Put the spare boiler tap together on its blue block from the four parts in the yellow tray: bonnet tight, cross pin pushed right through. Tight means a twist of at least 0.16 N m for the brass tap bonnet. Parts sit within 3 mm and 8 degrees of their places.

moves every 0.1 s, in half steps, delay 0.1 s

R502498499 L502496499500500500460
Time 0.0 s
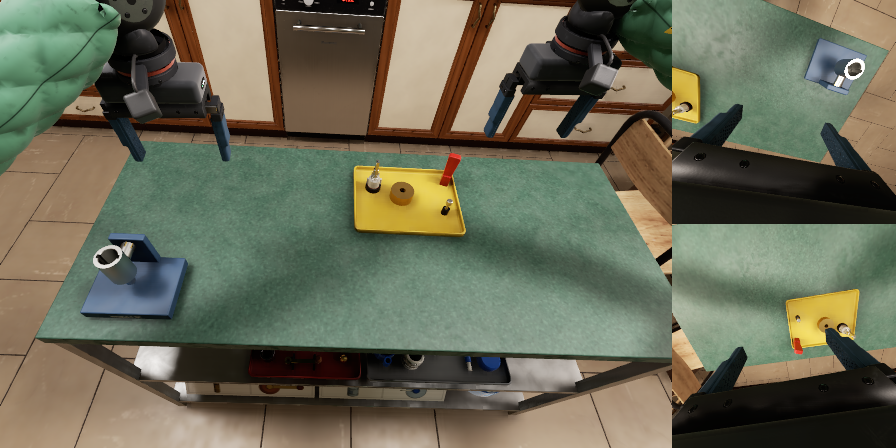C554 R585584359500600500400500494110e688583310 L454587342500600498400500494110e376586260

L506498500500500500460
L514500504500500500460e507496512
L528504511500500500460e512478518
L542508521500500500460e518464525
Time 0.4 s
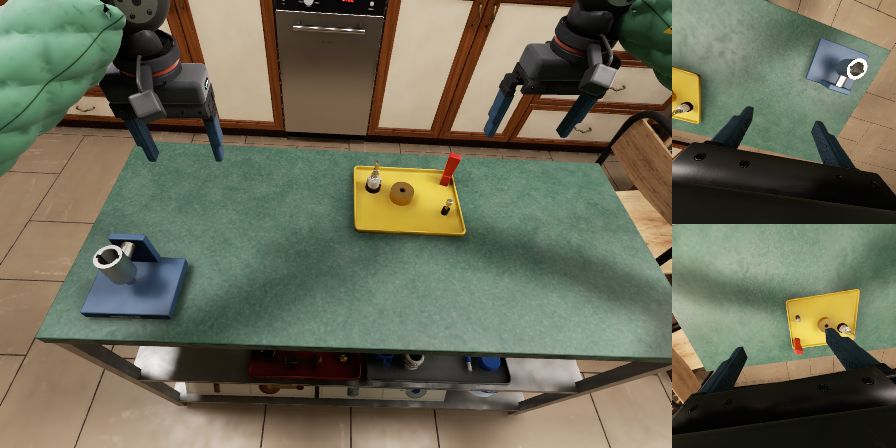C554 R585584359500600500400500494110e688583310 L457588344500600498400500494064e377584261

L556514529500502500466e528454536
L564518533e531450539
L571520535502502501500e538448545
R501496496 L573518538e544468555
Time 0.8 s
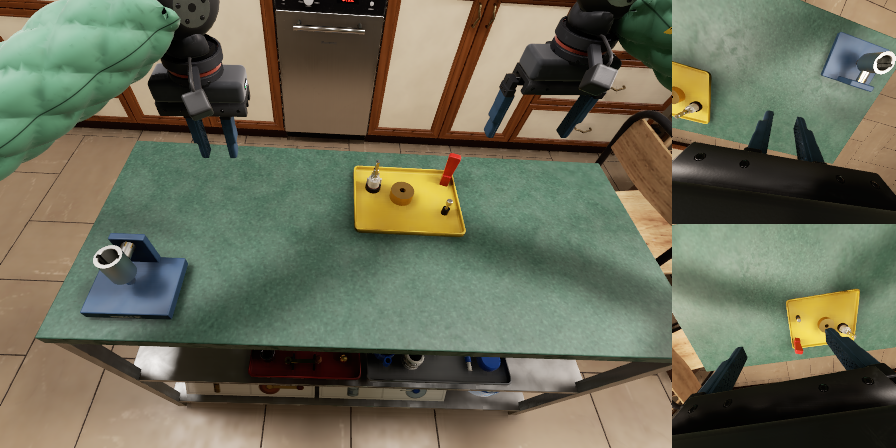C554 R585584359500600499400500494110e688582311 L469592351500600498400500495030e382573267

L573518538e548490562
L571520537e551504565
L571522535500502500500e552506563
L569520535e552510561
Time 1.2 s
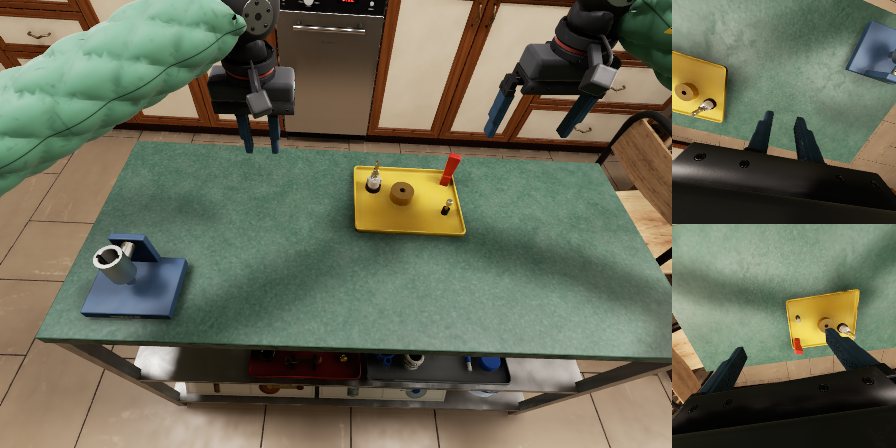C554 R585585359500600499400500494110e687583311 L483597359500600498400500496030e391572279

L570518533e555506560
L573518536e559508561
L571518535502502499500e561506559
L571520537
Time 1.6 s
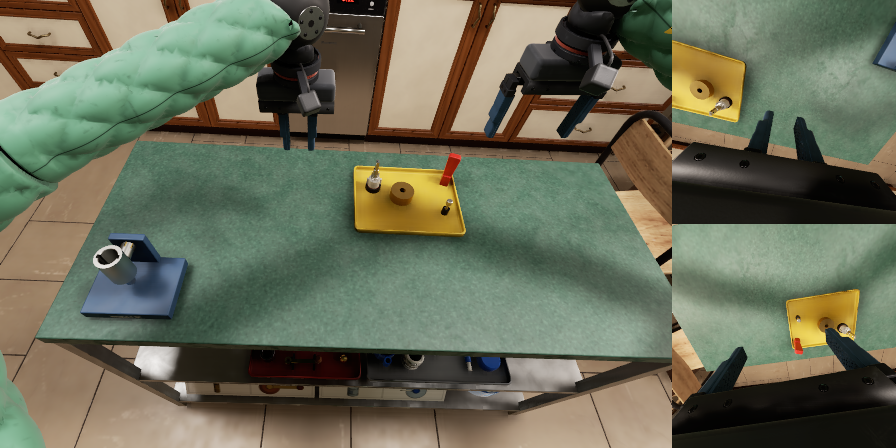C554 R585584359500600500400500494110e688582311 L498602366500600498400500497030e402572290

L569520537
L571520537500502500500
L571520537
L571520537e571506552
